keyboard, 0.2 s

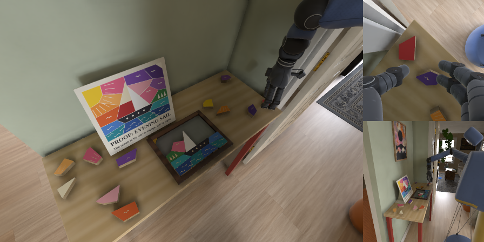R 418 544 555, 9 100 0, -25 2 -97, 53, tips 0 -39 177, 15 38 178, -15 37 178. Base. Camera 629, 5 80 60, 100 -7 0

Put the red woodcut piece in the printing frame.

> d23 f13 w14
